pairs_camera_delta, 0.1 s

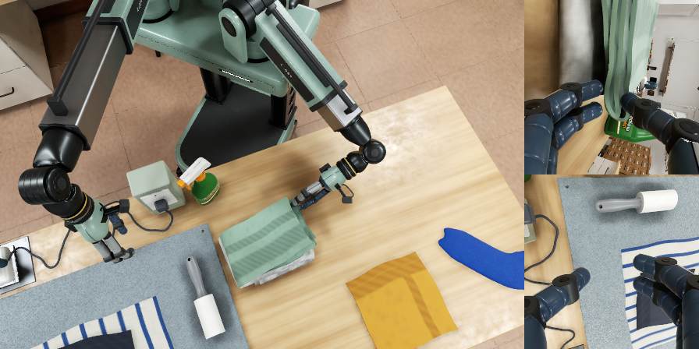R -304 145 863, 24 52 82, 29 77 -57, 40, tips 0 -29 146, 12 28 146, -12 28 146. L 98 79 1094, -80 58 17, -31 -15 -94, 16, tips 0 17 146, 12 -16 146, -12 -16 146. Camera 2008, -2 -34 -94

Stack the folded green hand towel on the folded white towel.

R: position x=+0 y=+0 z=+0 thumb thumb_x=+0 thumb_y=+0 thumb_z=+0 index index_x=+0 index_y=+0 index_z=+0 middle middle_x=+0 middle_y=+0 middle_z=+0 | L: position x=+2 y=+0 z=+0 grip=+6 thumb thumb_x=+0 thumb_y=+3 thumb_z=+0 index index_x=+0 index_y=-3 index_z=+0 middle middle_x=+0 middle_y=-3 middle_z=+0
